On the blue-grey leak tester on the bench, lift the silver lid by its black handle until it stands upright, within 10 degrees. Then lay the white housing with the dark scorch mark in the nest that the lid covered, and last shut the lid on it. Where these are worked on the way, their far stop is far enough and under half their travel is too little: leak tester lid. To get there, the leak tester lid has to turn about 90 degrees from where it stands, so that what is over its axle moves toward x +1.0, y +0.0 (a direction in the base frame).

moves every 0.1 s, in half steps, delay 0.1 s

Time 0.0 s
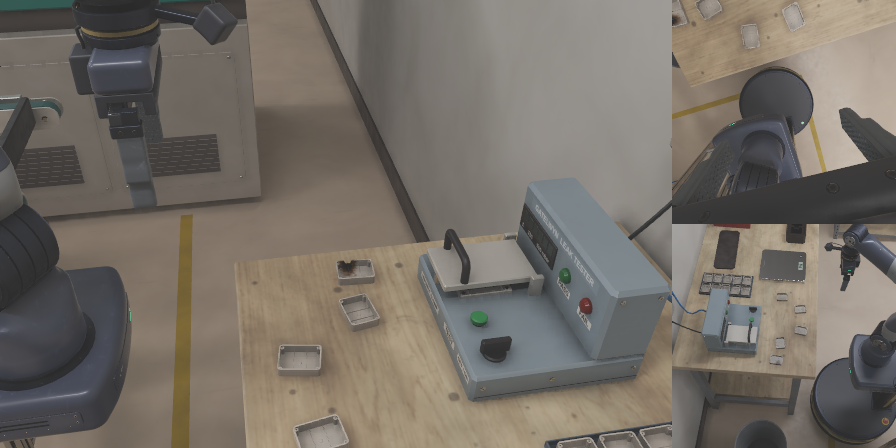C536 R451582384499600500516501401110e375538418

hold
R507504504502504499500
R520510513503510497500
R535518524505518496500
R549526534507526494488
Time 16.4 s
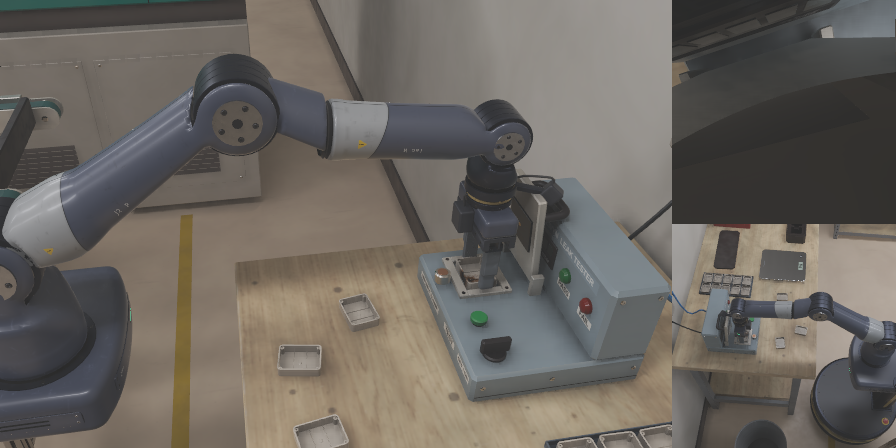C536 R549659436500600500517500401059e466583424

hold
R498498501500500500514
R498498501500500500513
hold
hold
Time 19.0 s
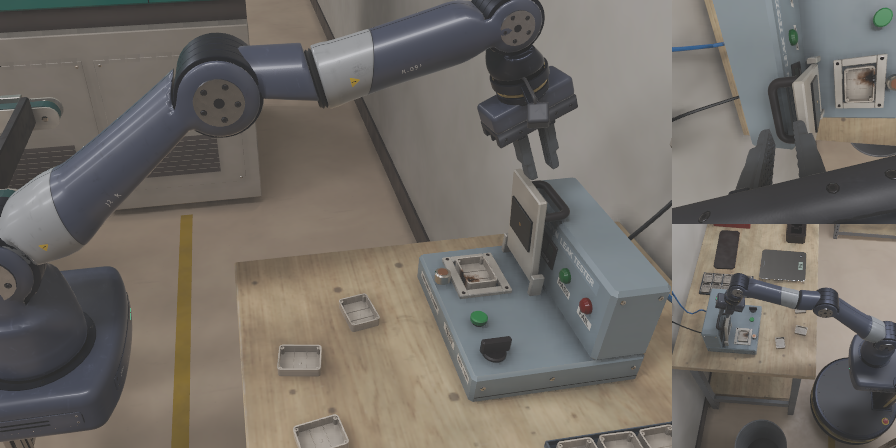C536 R567617439537593507411538476022e462576422

R510498499503512497500
R502498499501504498500
hold
hold
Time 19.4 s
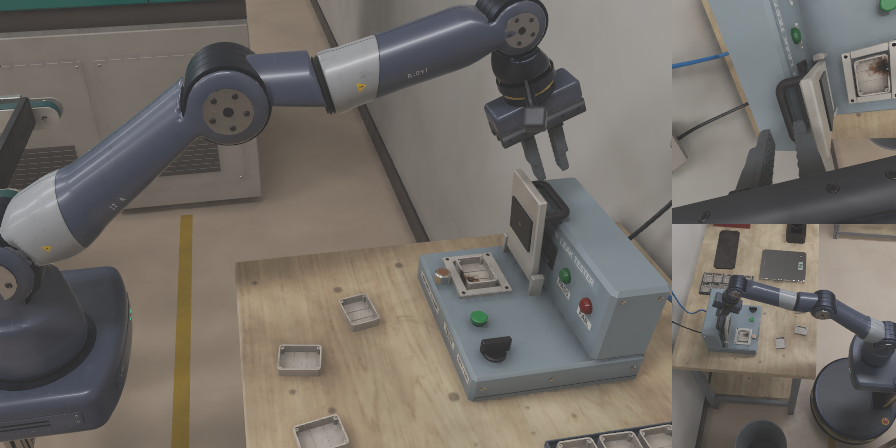C536 R570617439540592506410540485022e464579423

R504512499
R510524499
R515536500501500502500
R517536502
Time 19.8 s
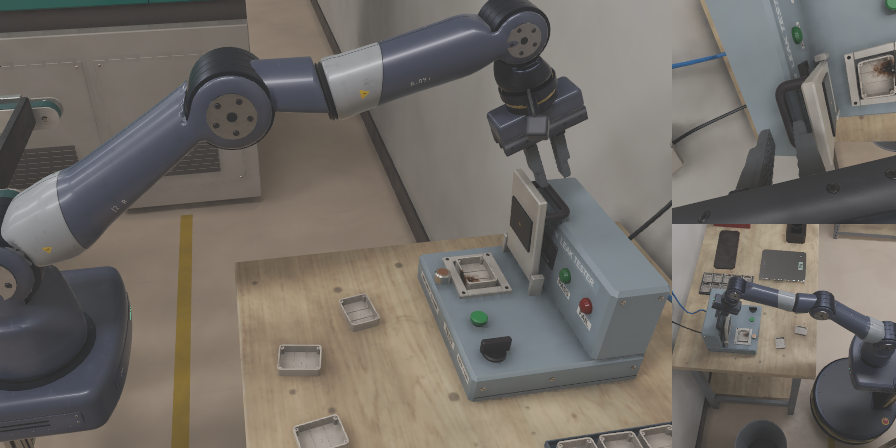C536 R572621439540592506410540485022e465580423

R515534502
R509524502
R504518501
R502516499
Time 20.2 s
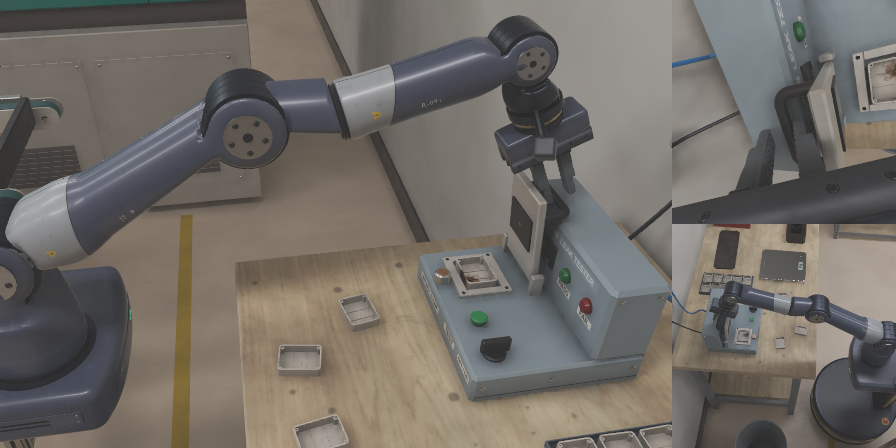C536 R575628440539592506409539485022e469587424

R491512498
R478506496
R467506492
R460506490502498499486
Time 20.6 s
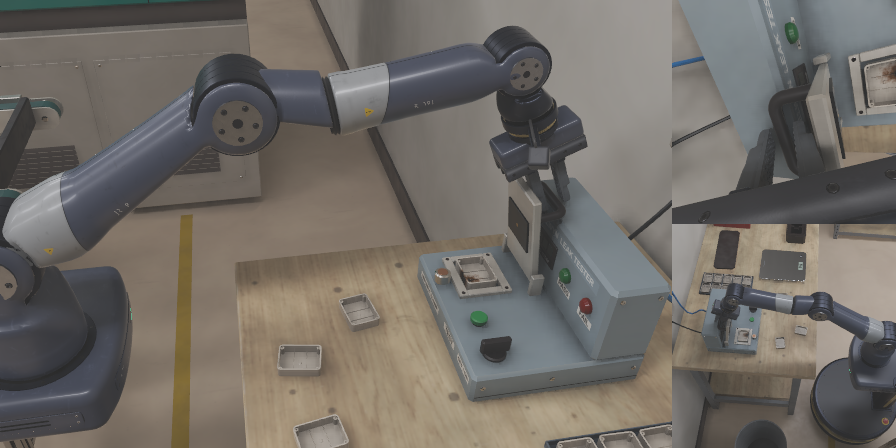C536 R572630439539592506409540485021e466583423

R449504489501498498500
R439504488501500496500
R432516487500500494500
R430526488500500494500
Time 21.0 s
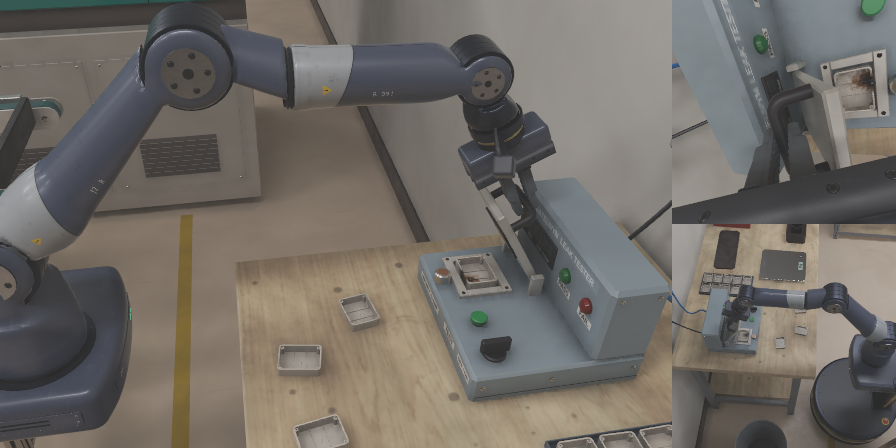C536 R561632437542590507411543484011e455567422

R434536487501500496500
R439542490503500495500
R450544491
R461540492501502498500
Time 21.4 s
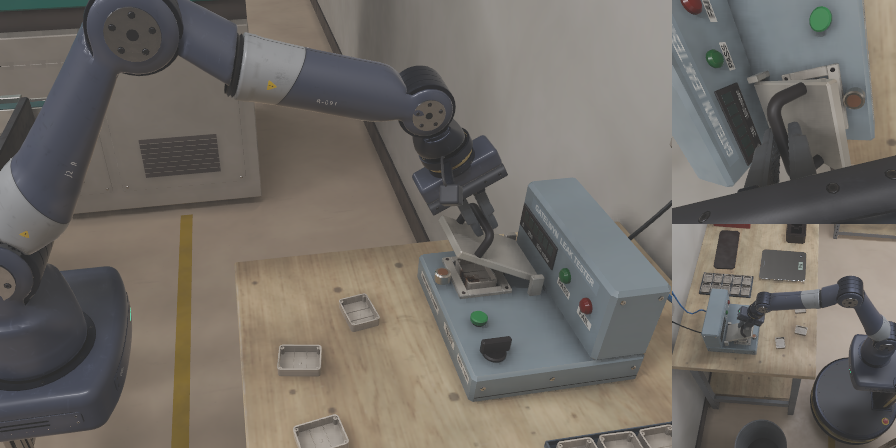C536 R548640435547588508413547485012e443556420

R474532495
R482524496501500498500
R487516497
R491510498
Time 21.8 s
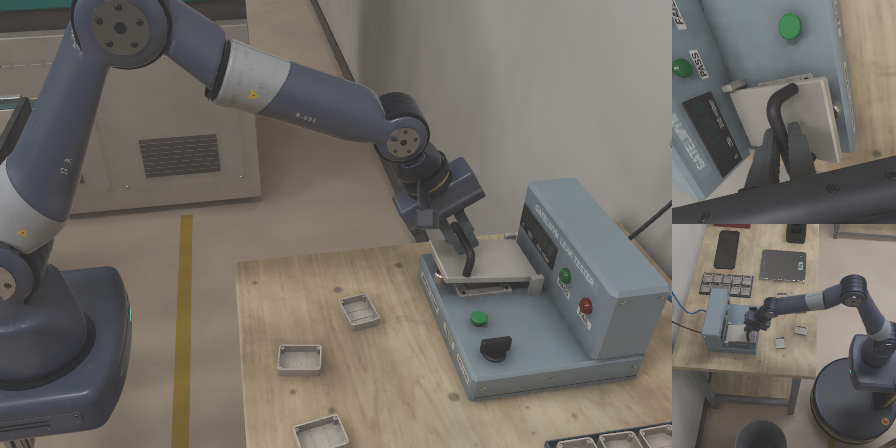C536 R543646434549587509414549485011e441554419

R495506497500500500500
R496504499
R496504499
R496504499500500500500
